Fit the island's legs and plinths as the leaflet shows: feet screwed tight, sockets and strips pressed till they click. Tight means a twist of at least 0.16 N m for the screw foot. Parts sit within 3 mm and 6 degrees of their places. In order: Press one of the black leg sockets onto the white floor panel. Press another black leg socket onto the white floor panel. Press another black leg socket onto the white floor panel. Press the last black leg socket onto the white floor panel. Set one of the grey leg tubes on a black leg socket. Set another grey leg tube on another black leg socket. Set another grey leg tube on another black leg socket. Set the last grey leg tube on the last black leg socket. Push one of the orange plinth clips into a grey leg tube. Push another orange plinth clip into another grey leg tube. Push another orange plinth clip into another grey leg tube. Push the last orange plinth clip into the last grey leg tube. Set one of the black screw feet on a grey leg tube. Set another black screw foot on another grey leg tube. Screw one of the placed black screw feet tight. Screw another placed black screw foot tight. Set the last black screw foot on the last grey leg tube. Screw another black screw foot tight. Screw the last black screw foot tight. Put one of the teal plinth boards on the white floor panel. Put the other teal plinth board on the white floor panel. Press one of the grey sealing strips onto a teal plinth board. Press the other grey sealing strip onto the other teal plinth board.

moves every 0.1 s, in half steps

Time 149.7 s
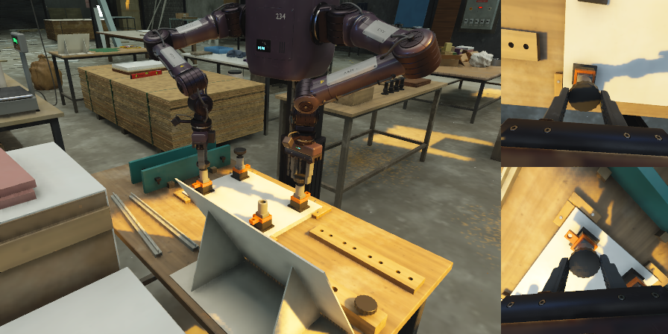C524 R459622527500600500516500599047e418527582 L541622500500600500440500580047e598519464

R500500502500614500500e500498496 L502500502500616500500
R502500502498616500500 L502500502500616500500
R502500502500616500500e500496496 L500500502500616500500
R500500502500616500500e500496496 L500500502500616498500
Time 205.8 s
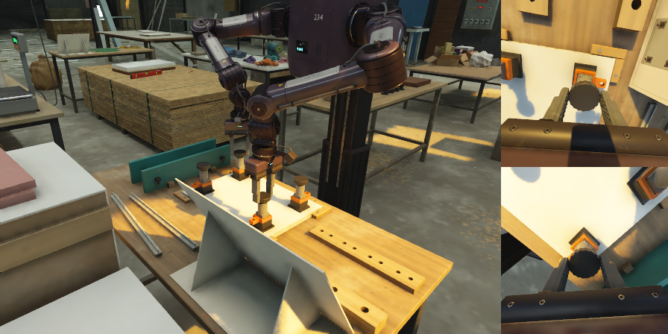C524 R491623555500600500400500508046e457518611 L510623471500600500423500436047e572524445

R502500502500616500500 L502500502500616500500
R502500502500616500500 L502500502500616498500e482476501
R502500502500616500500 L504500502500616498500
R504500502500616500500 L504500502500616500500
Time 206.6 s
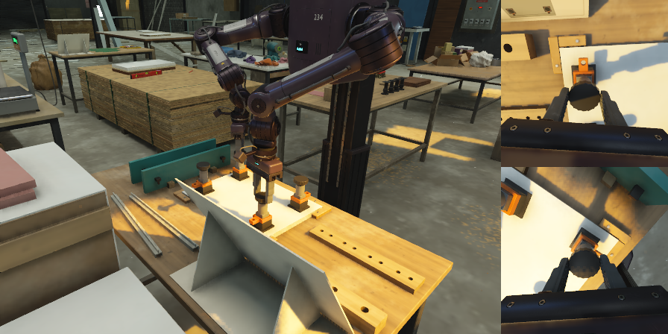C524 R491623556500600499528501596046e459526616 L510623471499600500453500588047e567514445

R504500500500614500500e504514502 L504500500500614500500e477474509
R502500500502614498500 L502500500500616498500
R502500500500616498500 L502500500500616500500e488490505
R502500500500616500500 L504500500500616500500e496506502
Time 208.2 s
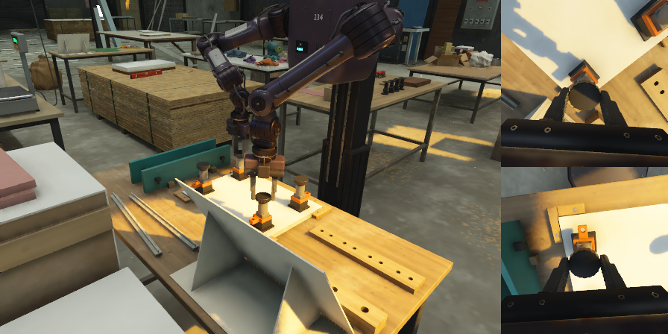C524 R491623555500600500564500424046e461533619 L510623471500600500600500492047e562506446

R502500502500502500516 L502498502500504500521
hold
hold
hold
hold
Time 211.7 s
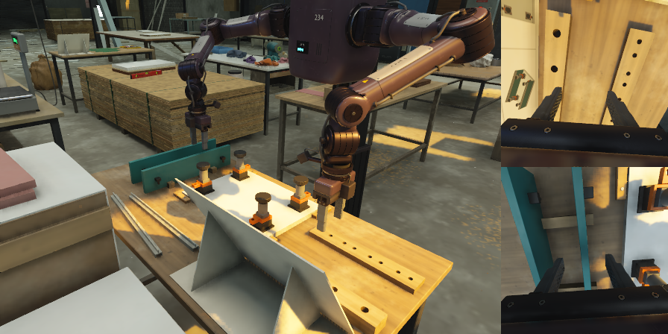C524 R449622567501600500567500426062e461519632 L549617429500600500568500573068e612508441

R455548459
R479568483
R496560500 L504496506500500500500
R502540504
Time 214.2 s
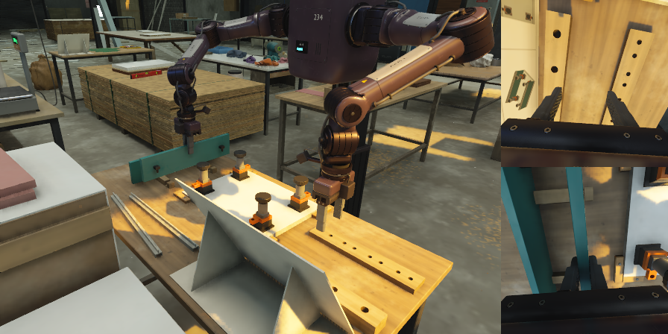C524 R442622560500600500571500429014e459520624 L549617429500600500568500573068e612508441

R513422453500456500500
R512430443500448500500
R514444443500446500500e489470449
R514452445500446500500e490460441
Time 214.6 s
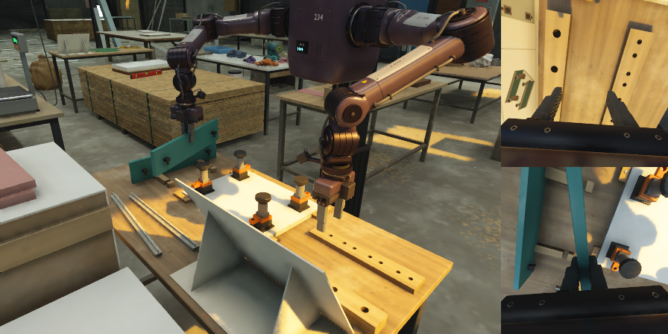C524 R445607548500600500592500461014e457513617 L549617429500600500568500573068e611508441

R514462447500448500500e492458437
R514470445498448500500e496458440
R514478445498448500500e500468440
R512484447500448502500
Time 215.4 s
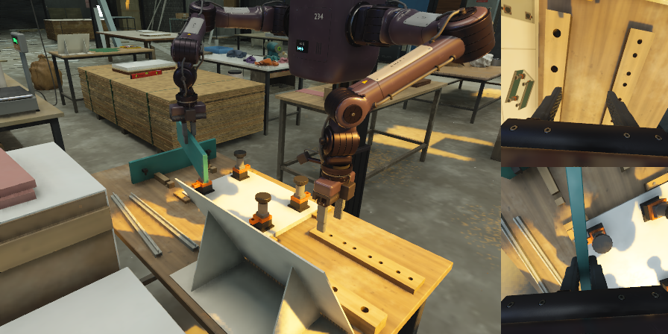C524 R450600523500600500591500542014e458503592 L549617429500600500568500573068e611507441

R511496453500452502500
R511496461498460502500
R507496478498478500500
R502496496500494500500
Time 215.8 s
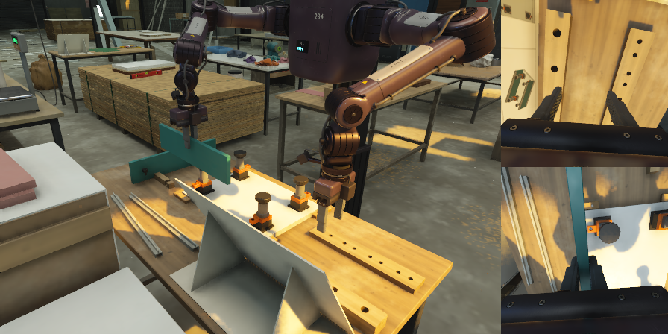C524 R452600514500600500575500566014e460503583 L549617429500600500568500573068e612507441

hold
R500496504500500500500
hold
R506498498
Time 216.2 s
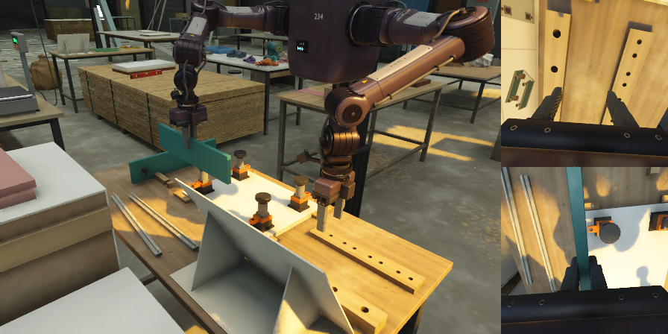C524 R452600514500600500575500567014e460502582 L549617429500600500568500573068e611507441

R528500476e512500469
R549500449e524504443
R560500438e530508434
R562500438500498500500
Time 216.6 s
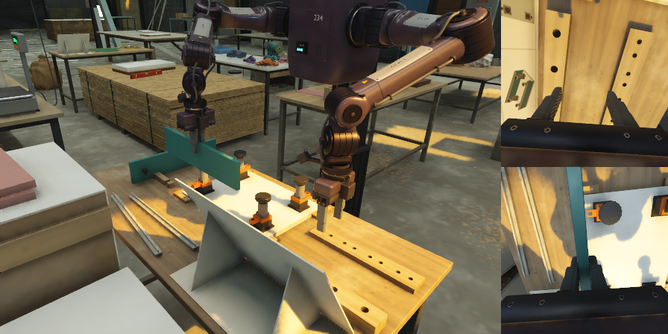C524 R461601504500600500575500566014e464503573 L549617429500600500568500573068e612508441

R560500440
R558506444
R545532459
R528560474
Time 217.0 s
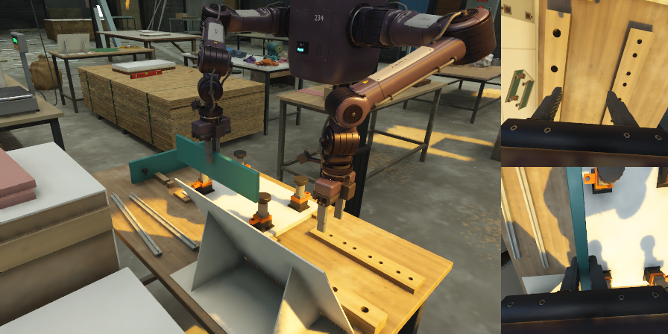C524 R473604491500600501574500567014e472507560 L549617429500600500568500573068e612508441

R513586489
R504594500
R500580506
R500558506
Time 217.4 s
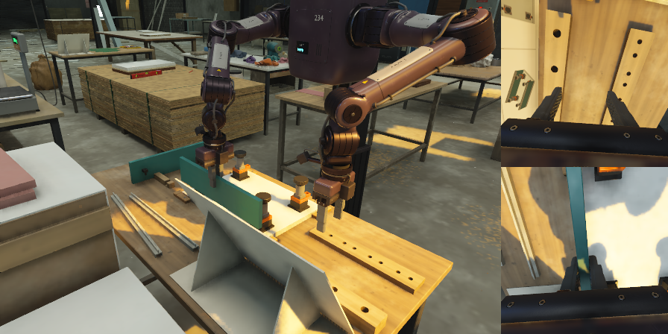C524 R474624489500600500574500567014e478520556 L549617429500600500568500573068e612508441

R502538504
R502526504
R502522502
R502522504
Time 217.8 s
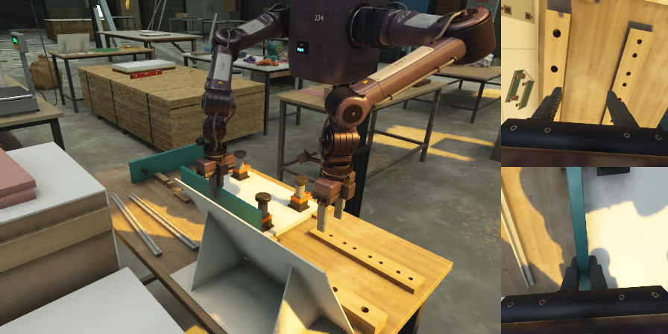C524 R474632489500600500574500567014e481525554 L549617429500600500568500573068e612508441

R502512504
hold
hold
R502502506500500500531
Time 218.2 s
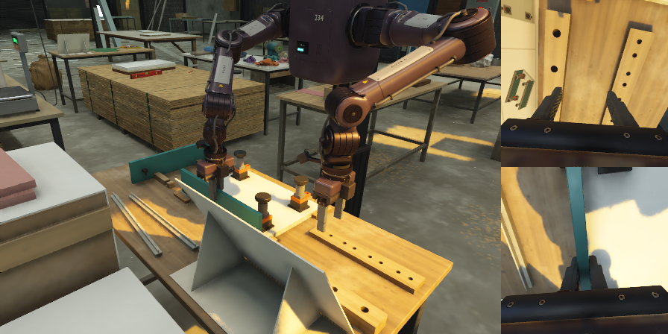C524 R474633489500600500574500567014e482526554 L549617429500600500568500573068e612508441

hold
hold
hold
hold
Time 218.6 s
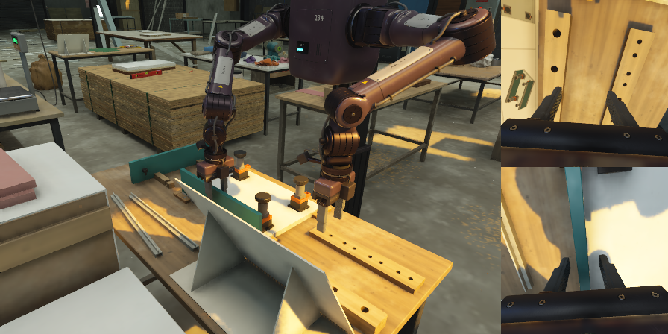C524 R474634489500600500574500567045e482526554 L549617429500600500568500573068e612508441

hold
R500472504e498480494
R500428504
R485416521500490500500
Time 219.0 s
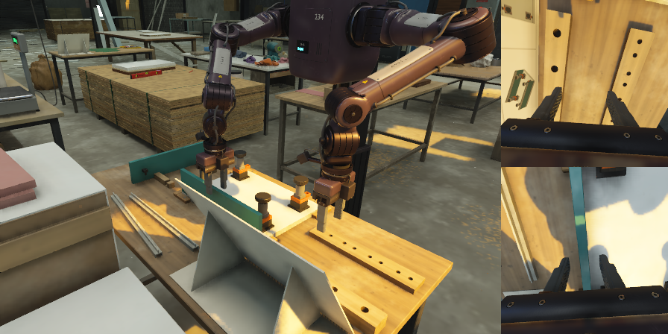C524 R474624489500600500573500568045e479521555 L549617429500600500568500573068e612508441

R456444555500470500500
R435472578500456498500
R426484583500452498500
R428486581500452500500e462464554
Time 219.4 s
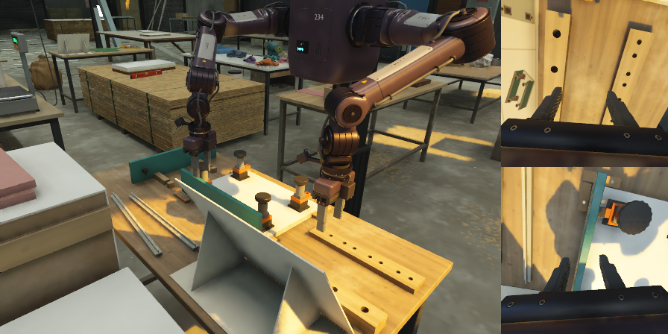C524 R459618505500600500548500588045e467511568 L549617429500600500568500573068e611508441

R430490582500452500500e468464552
R433494580500452500500e472480554
R431496580500452500500e474496558
R428500581500452500500e478508561
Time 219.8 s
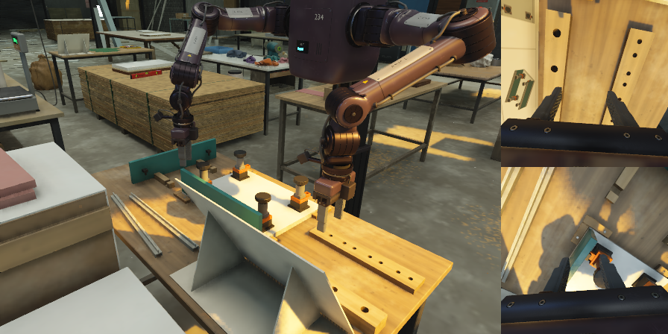C524 R444617522500600500513500599045e460506582 L550617429500600500568500573068e612508441

R428502583500452500500e480510559
R428502583500452500500e486508553 Le490496497
R428502581500452500500e493512548
R430504582500452500500e491516544
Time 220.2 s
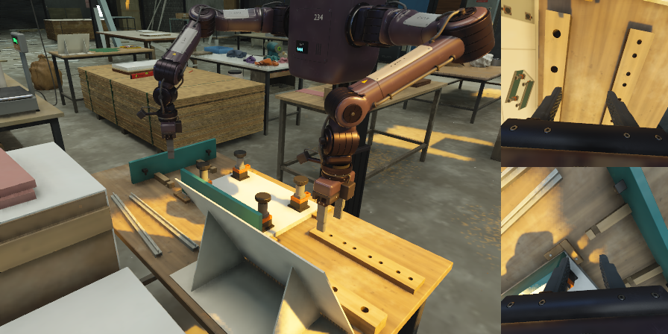C524 R428617540500600500476500597045e457507596 L549617429500600500568500573068e612508441

R431502580500452502500e495514540
R430504582500452502500e496516534
R428504581500452500500e499512520
R437504572500458500500e497516510
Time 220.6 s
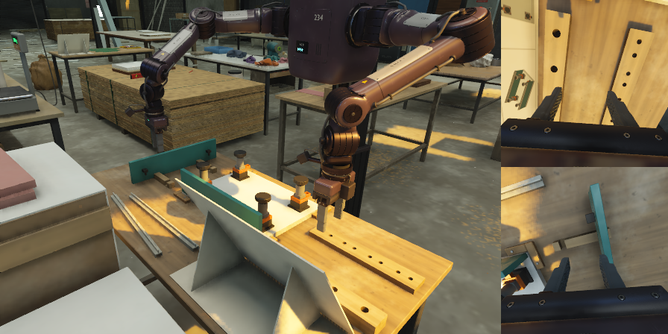C524 R412619558500600500443500582045e456510605 L549617429500600500568500573068e612508441

R452502555500466502500e498512504
R474502534500478500500e500512496
R489498513e501508490
hold
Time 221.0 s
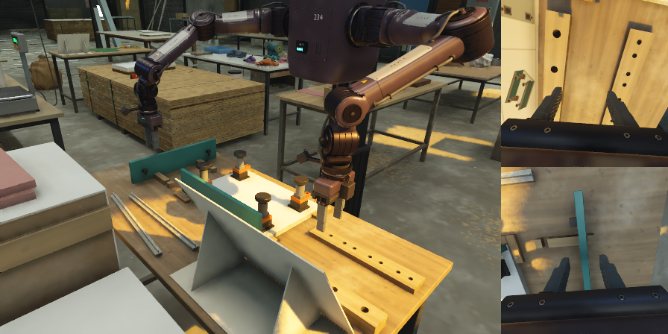C524 R407619563501600500433501574045e456511606 L549617429500600500568500573068e612507441

hold
hold
hold
R536506534
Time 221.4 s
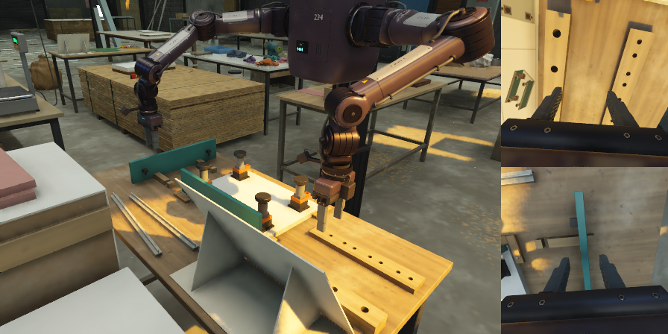C524 R407619564500600500433500574045e456511606 L549617429500600500568500573068e612507441

R570512565
R579516575
R574526567
R551550546500500500500
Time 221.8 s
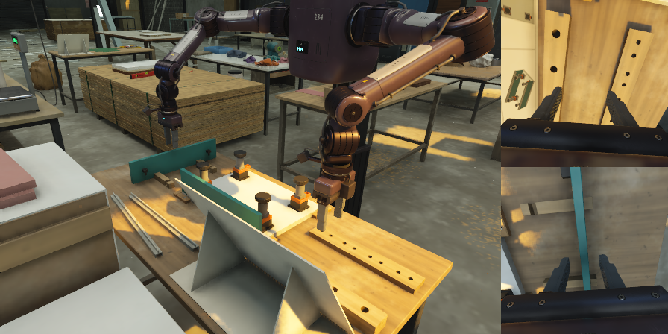C524 R423625579500600500433500574045e458510626 L549616430500600500568500573068e612507441

R523570520e502542496
R508562505e497542480
R502540500e499530484
R502516502e499514490
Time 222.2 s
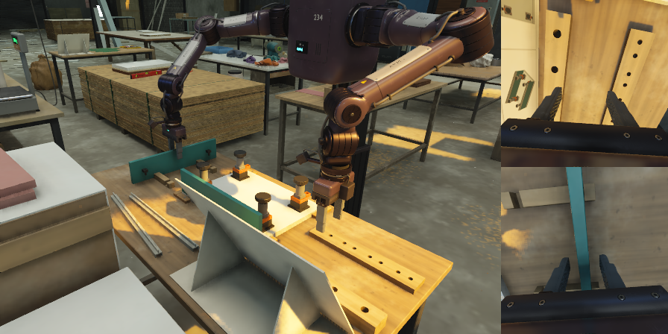C524 R425637579500600500433500574045e459517625 L549617429500600500568500573068e611508441

hold
R504498502
hold
hold
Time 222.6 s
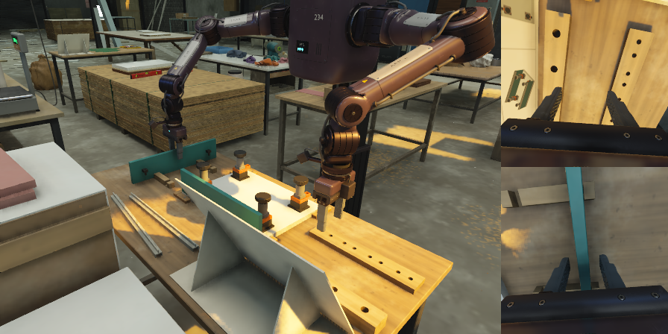C524 R425637580500600500433500574045e459517625 L549617429500600500568500573068e612508441

hold
hold
hold
R502498502
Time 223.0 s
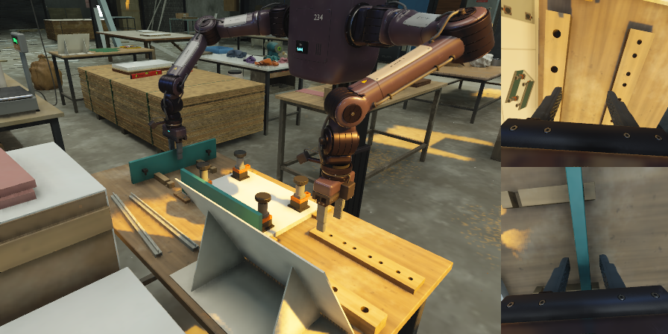C524 R425637580500600500433500574045e459517625 L549617429500600500568500573068e611508441

hold
hold
R500500500500500500460
R502500500500500500460
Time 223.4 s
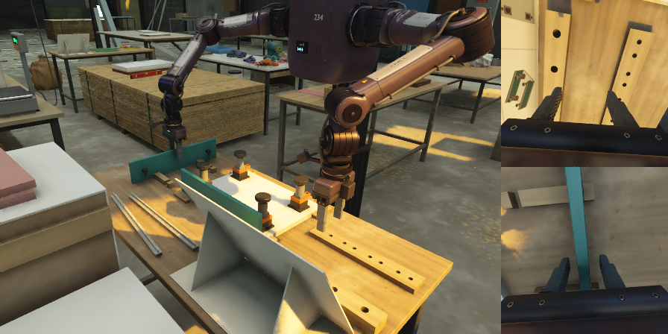C524 R425637580500600500433500574045e459517625 L549617429500600500568500573068e611508441

R502498500500500500460
R502498502500500500461
hold
hold
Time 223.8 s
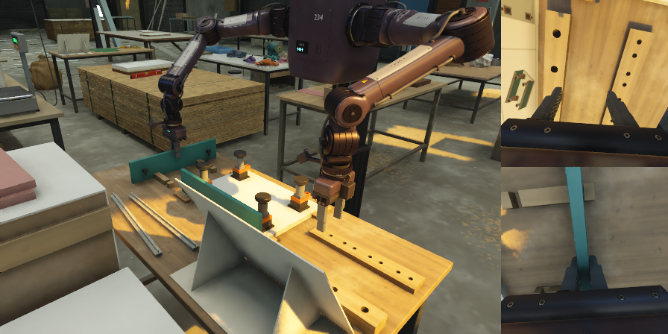C524 R425637580500600500433500574014e459517625 L549617429500600500568500573068e611508441

R502490502
R502452502
R504410500500502500500
R526406496500514500500
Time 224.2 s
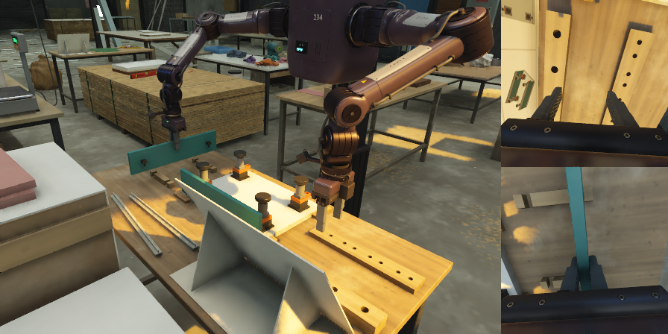C524 R426625579500600500435500576014e459513629 L549617429500600500568500573068e612508441

R551420489500528500500
R573434485500540500500
R588440480500548500500
R596444480500550500500e507486518
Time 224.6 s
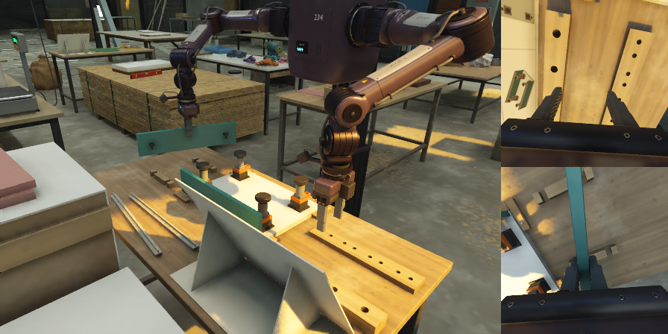C524 R442611576499600500463500593014e463508638 L549617429500600500568500573068e612508441

R596446478500552500500e503486510
R598454478500552498500e500492500 Le496504498
R598462478500552498500e497498490
R598472480500554498500e493500482
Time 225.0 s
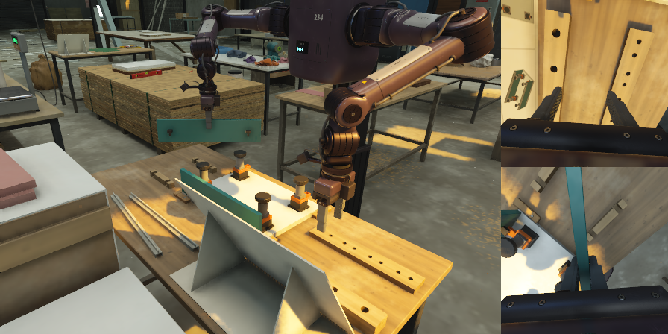C524 R463601571499600500503500600014e464506640 L549617429500600500568500573068e612508441

R598482478500554498500e486502471
R598492480500552498500e483506459
R598496478500552500500e478498444
R598498480500554500500e478492432 Le498502498
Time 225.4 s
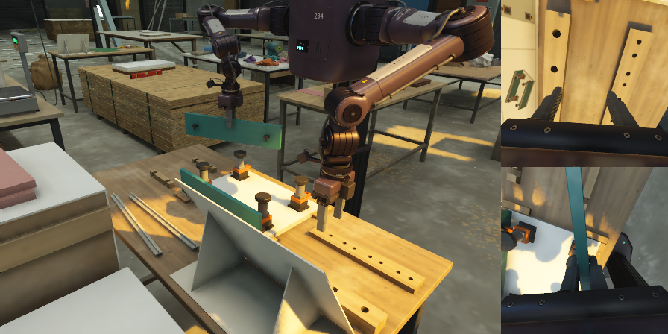C524 R485600566499600500543500590014e460507632 L549616429500600500568500573068e611507441

R598498480498554498500e479496424
R596498480500552498500e482500409
R587494482500548500500e487492399
R555498492500528500500e498492438
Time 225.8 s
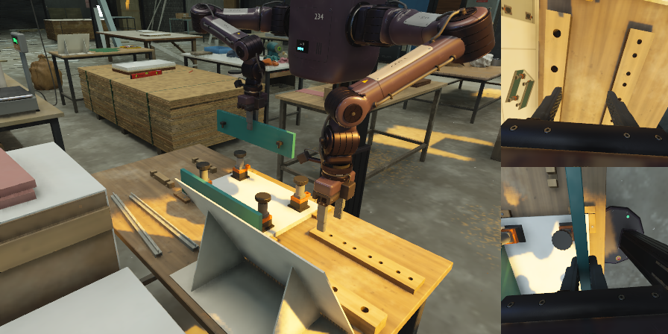C524 R504600561499600500573500568014e456505611 L549617429500600500568500573068e611507441

R520498499498510498500e499496484 Le494502498
hold
hold
hold
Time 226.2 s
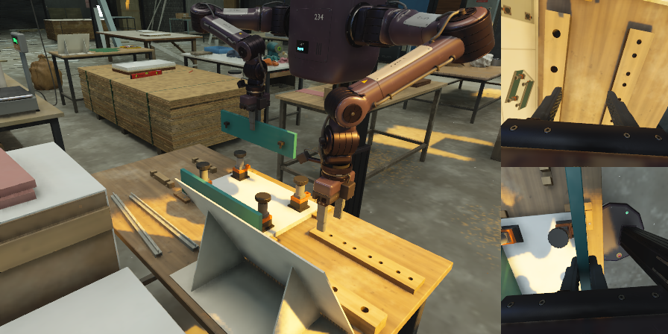C524 R505600562500600500574500567014e456505610 L549617429500600500568500573068e611508441

hold
R526500472
R552502445e510488384
R562502436e521486369
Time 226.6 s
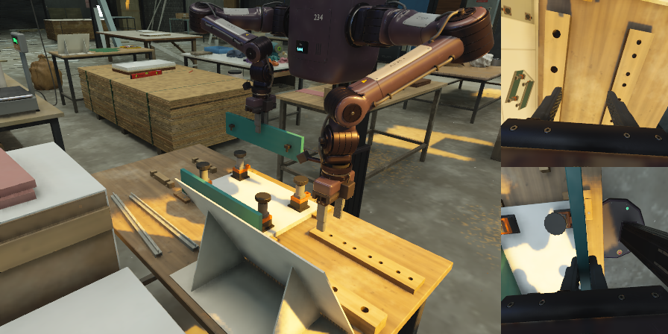C524 R512601554500600500575500567014e457504597 L549617429500600500568500573068e611508441

R560500436500498500500e527504390
R560500438e528524408
R556506444498500500500
R543532459
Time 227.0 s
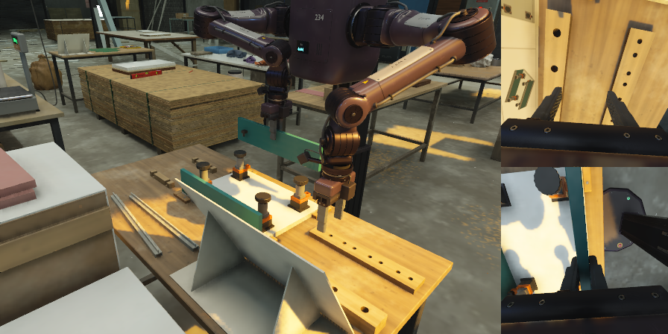C524 R524603539500600500574500567014e464508574 L549617429500600500568500573068e612508441

R530562474
R515586489
R502594498
R498580504
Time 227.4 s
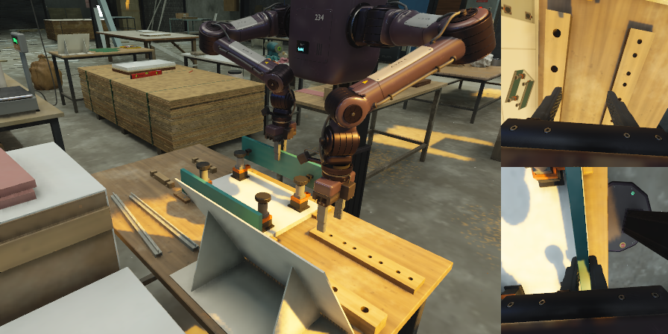C524 R527622537500600500574500567014e468520568 L549617429500600500568500573068e611508441

R498560506
R500540504e508518497
R502528504
R500524502
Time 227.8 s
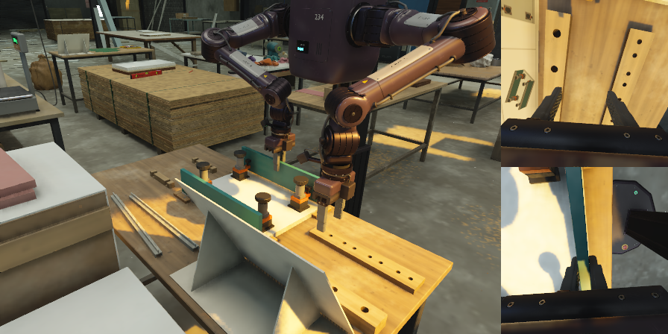C524 R527631537500600500574500567014e470526568 L549617429500600500568500573068e611508441

R500522502
R500512504
hold
hold
R500502504500500500516
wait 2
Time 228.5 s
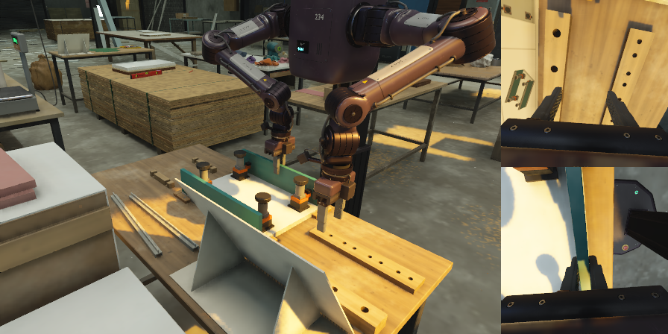C524 R527633537500600500574500567014e470527568 L549617429500600500568500573068e611508441

hold
hold
hold
R500492502
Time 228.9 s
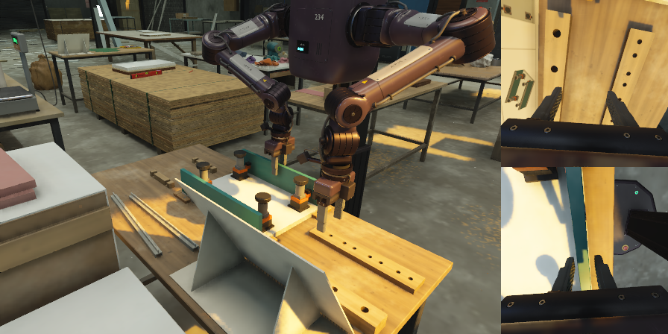C524 R527634537500600500574500567030e470528568 L549617429500600500568500573068e611508441

R502460502
R502428502
R500428502
R500448502e492464497
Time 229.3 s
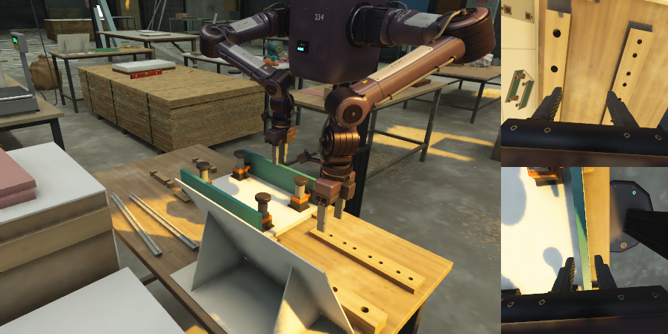C524 R527622537500600500574500567030e468521569 L549617429500600500568500573068e611508441

R500472504
hold
hold
hold
hold
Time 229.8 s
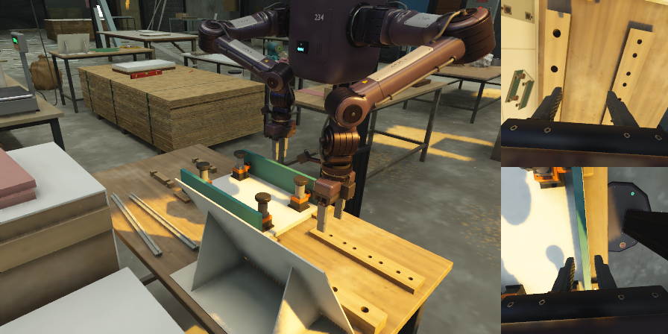C524 R527618537500600500574500567030e468519568 L549617429500600500568500573068e611508441

hold
R502500504
hold
R502498504
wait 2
B500500501
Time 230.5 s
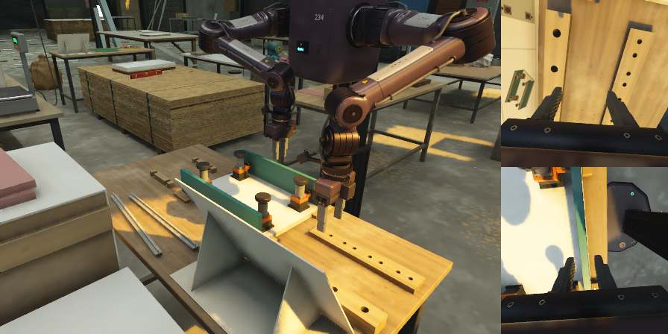C524 R527618537500600500574500567030e468519568 L549617429500600500568500573068e611508441

B500497506
B501493516
B501488528
B502483539
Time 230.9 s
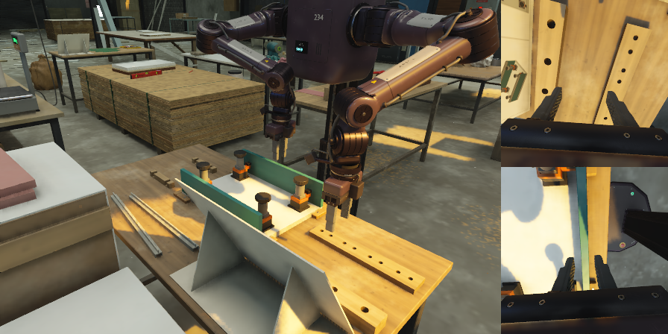C524 R527618537500600500570500571030e466519565 L556617430500600500564500577068e616508445

B503478549
B503474558
B504472565
B505470570
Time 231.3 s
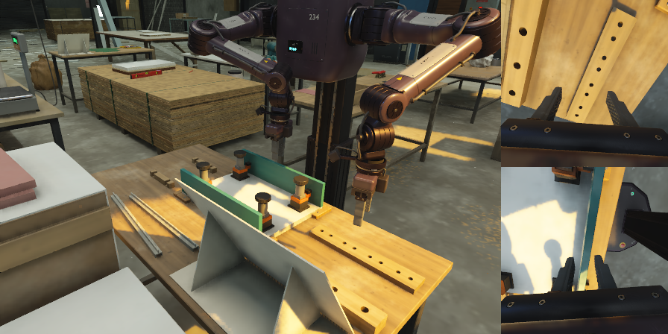C524 R525618537500600500556500583030e461519554 L574617438500600500548500588068e629508461

B505468574
B505467576
B505467576
B505467574
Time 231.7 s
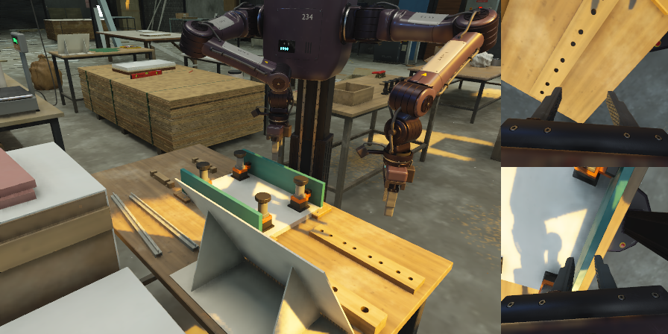C524 R524618536500600500535500594030e458519538 L594617451500600500527500596068e642508486

B504469571
B504471566
B504474559
B503478551
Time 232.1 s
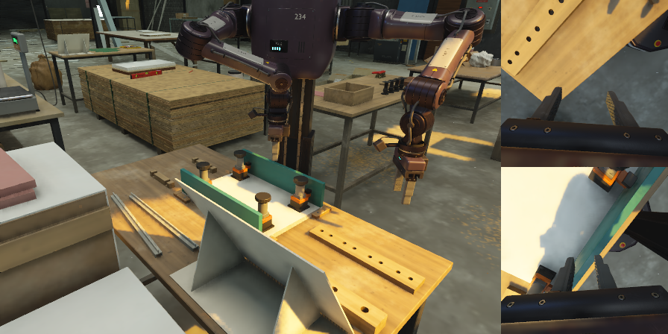C524 R523618535500600500516500599030e458519524 L608617465500600500507500600068e649508511

B502483542
B502487531
B501491520
B500496509
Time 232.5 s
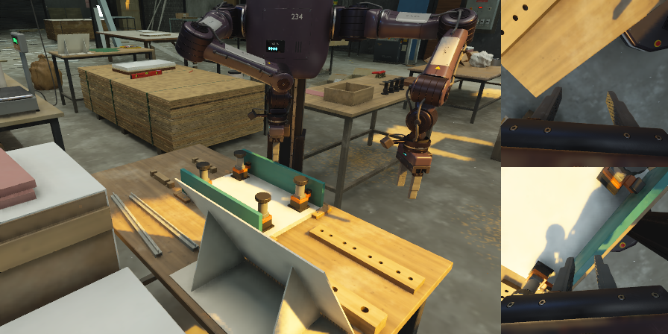C524 R523618534500600500507500600030e459519516 L614617472500600500499500600068e651508523

hold
hold
R452498493500508500514
R405496484500516500500
